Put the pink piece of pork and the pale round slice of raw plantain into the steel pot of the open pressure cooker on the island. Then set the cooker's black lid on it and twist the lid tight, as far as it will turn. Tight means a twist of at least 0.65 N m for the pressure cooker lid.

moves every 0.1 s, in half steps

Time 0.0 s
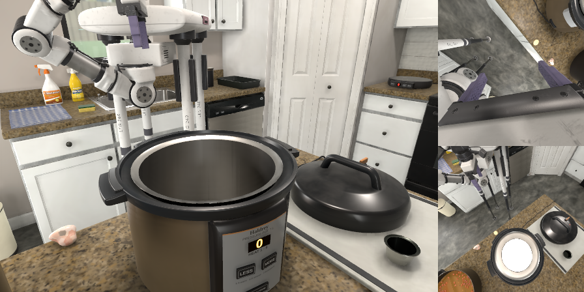C523 R446509453508599494510493401110e364500461

hold
R498508494500506500500
R494518482498514501491
R489534464497522502500
R485548444497530502493
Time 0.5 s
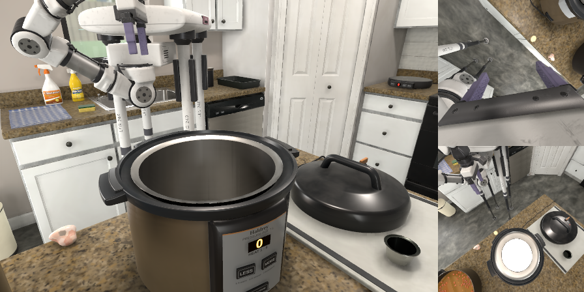C523 R444515447506599491498491400095e363501463

R485560427497536502500
R484564418497538502493
R484564416495536503500
R485564413494536502493
R486566412494536502500
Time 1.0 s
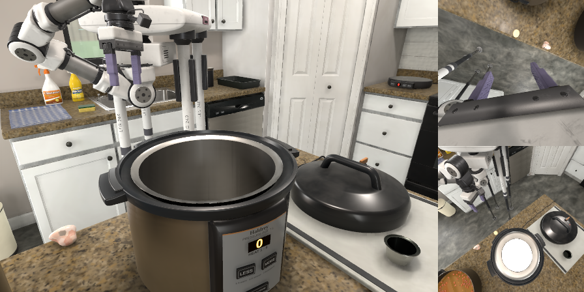C523 R439532425499599487464488408080e359505463

R486566412494534502493
R486566414493536500500e502526474
R484564418490538500500e500540466
R484560428490536500500
R483556441490536500500
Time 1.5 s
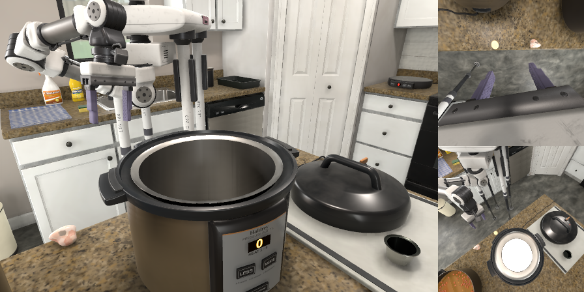C523 R434549403493598482435482426073e360511457

R483550456490536500500
R483544466489536498500e495530486
R483542473489536498500e491540484
R483542480489536498500e491524494
R481538487488536496500
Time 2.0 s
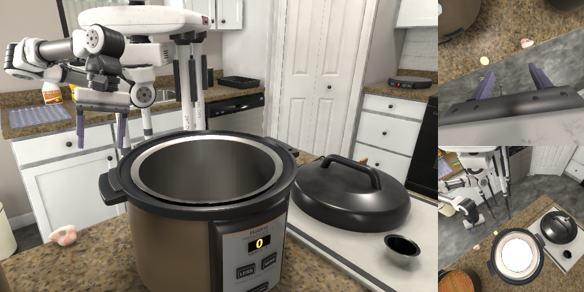C523 R429562395487596475414477454073e359517454

R480538489488536496500
R481540487488536496500
R482542481488536496500
R482542481489536495500
R483540480488534494500
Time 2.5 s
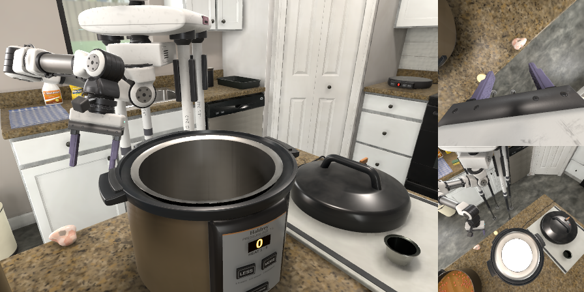C523 R424573391481594470403477489073e357519455

R483536480487534495500
R486534480487534495500
R488528484487534495500
R490524485485534493500
R491520487485534493500
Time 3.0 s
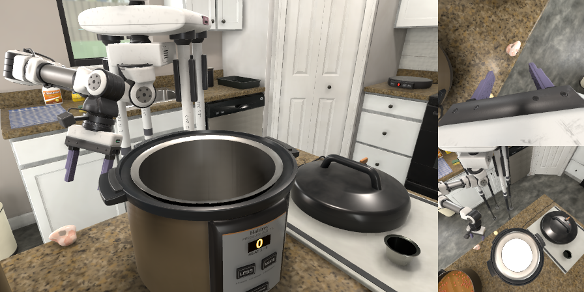C523 R420581386476590465404483523073e357522454

R493518490485534493500
R493516490483534493500
R492518489483532493500
R488528484484532492500
R483542480485532493500
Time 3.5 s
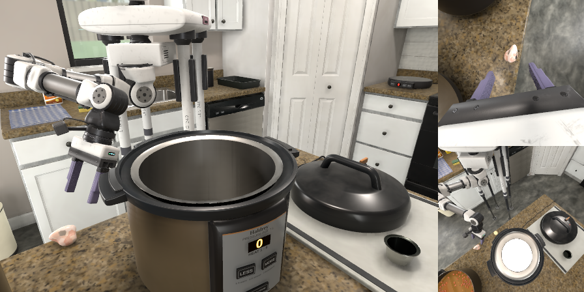C523 R417587383470587460416496554073e357524452

R481548477488524494500
R484546477493512497500
R488532484
hold
hold
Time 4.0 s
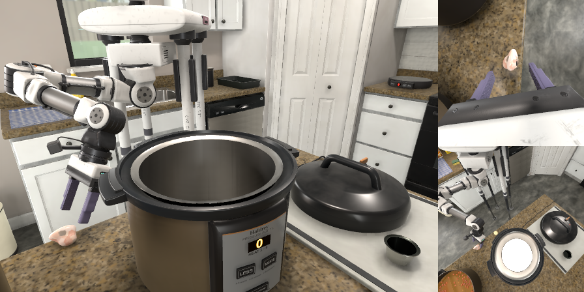C523 R414595379468585459421499561073e357530450

hold
R500500500
R499504498499500498497
R494514492499498498500
R488528484500496500500
R484540477500492500500
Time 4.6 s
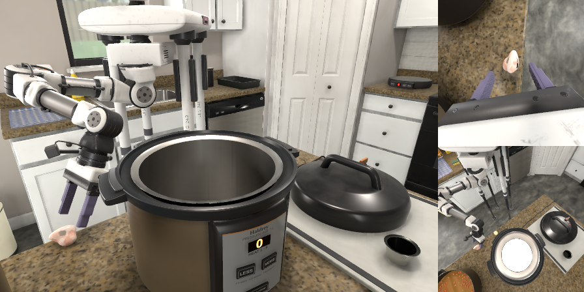C523 R412599377469585458420500560072e356532450

R484544474500492500500
R485538479500494500497
R490528483497494500500
R494516492497496500497
hold
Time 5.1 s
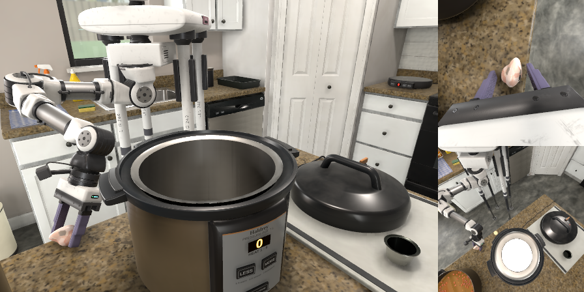C523 R409607372472585456416501555064e355537450

hold
R500498500500500500497
hold
R500500500500500500497
hold
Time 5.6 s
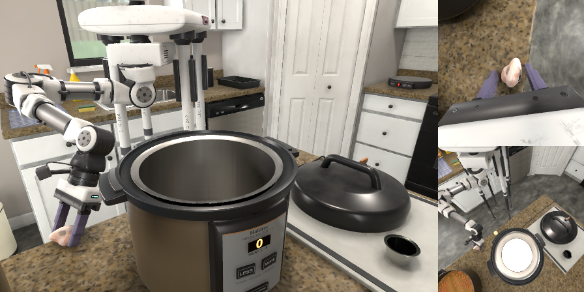C523 R409607372472585455416501555058e355537450

R500500500500500500497
hold
R500500500500500500497
hold
R500500500500500500497
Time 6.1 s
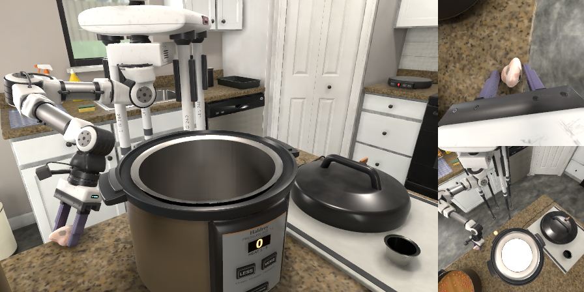C523 R409607372472585455416501555052e355537450

hold
R500500500500500500497
hold
R500500500500500500497
hold
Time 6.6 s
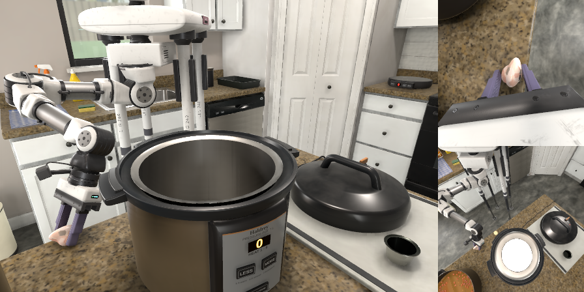C523 R409607372472585455416501555044e355537450

R500500500500500500497
hold
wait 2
R500478500500500500497
R502452499
R506424498502494499500
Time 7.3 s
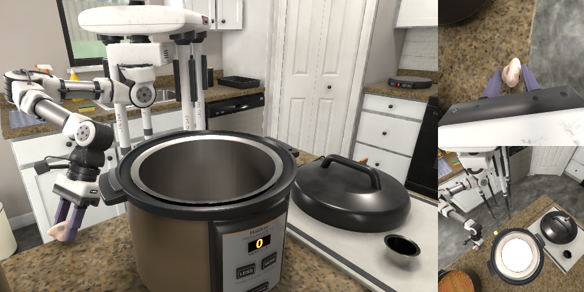C523 R409602372472585455416501555042e355534451

R515406497502486496500
R527402496501478494500
R537406493500470493500
R546410492500468493500
R550410491499468496500
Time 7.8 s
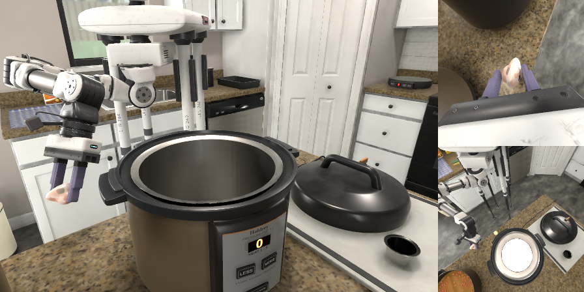C523 R418577370486586451406505535042e355525455

R556412492499468498500
R556412492500472500500
R556412492501474502500e531478478
R560414492500474503500e536498465
R569424490500474503500e544500459
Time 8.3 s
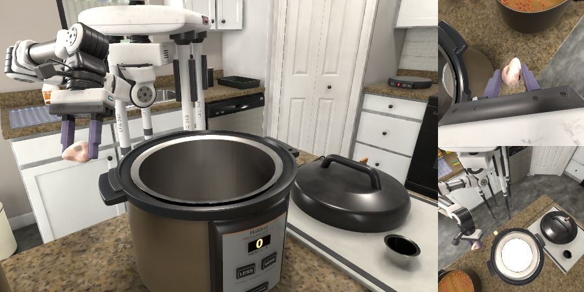C523 R433552368500586450400504508042e362519450

R575432488501474504500e553486460
R585442489501472504500e562482459
R595456489501470504500e569506449
R601474487502470503500e575516447
R603492486504470502500e577510453
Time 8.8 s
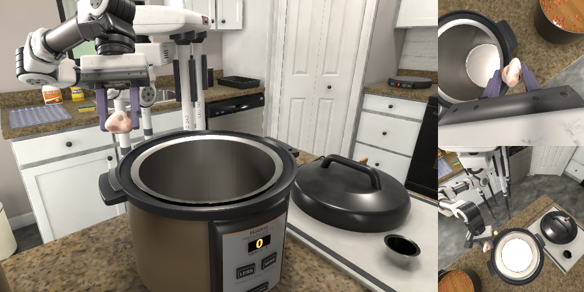C523 R458539365510587452402501481042e379519437

R606504486504470502500
R604514488504474502500
R601522487502478503500
R597524488501482502500
R577520492
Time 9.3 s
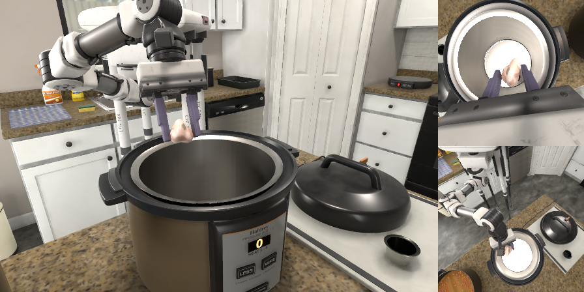C523 R486542361518589459409500459042e401521427

R553516495500496500500
R527508496
hold
hold
hold
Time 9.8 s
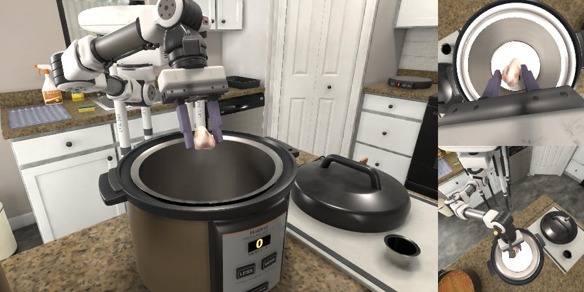C523 R493544360519589459409500457042e407521426

R500500500
R503504500502500499500
R510524500507500503500
R519548499513500505500
R529578499520500508500
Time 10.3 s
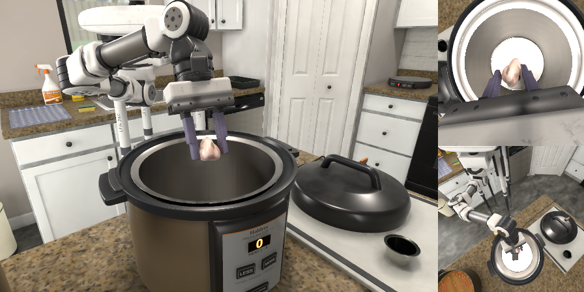C523 R496551359517592466409501458042e410524424

R533598499524498510500
R532608497523498508500
R525608494519500506500
R517602493513500505500
R513592491511500505500
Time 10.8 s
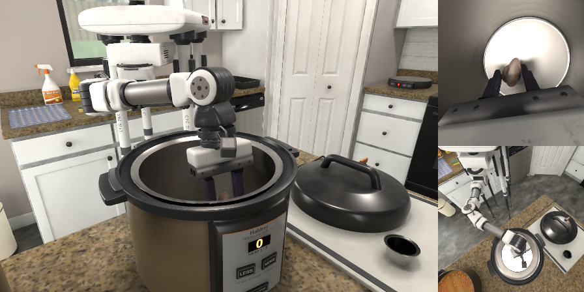C523 R502580358511598483410503457042e424536421

R509570491
R504546495500500500518
R502522499
R502506499500500500500
hold
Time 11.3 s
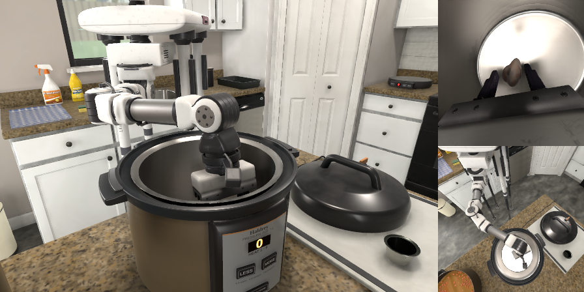C523 R504588356510598485410503458060e426542420

hold
hold
hold
hold
R495474503
R491446509
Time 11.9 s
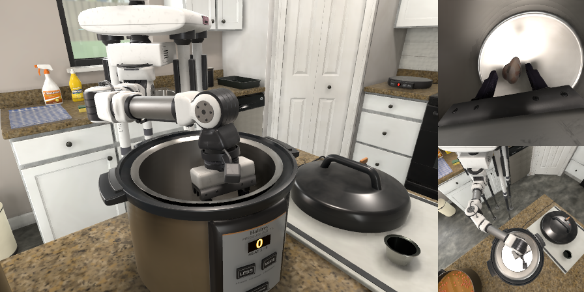C523 R503585357510598485410503458060e426541420

R486418512496500498500
R479402515495500496500e472458505
R469394519492502496500e455454510
R463396524487504495500e440452513
R452404529481506491500e418456516
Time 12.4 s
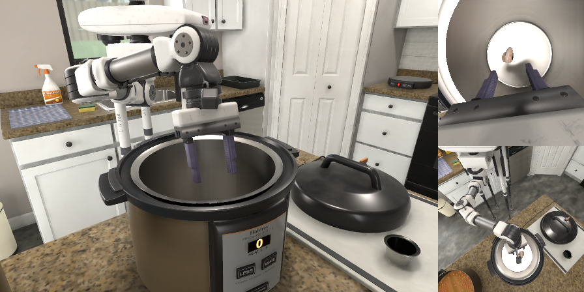C523 R495558363514596475409503459060e416529422

R444412535477506489500e407460521
R440420547479508491500e405464528
R440430560483508493503
R438448571488508496500
R436468579493508497500
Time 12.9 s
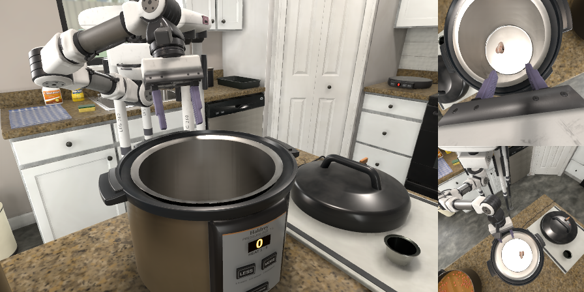C523 R479541379517589459406502465060e391519431

R433492582495506496500
R430512581498506497500
R431536576499506498500
R434554569499504498500
R441572559499504498500e428548536
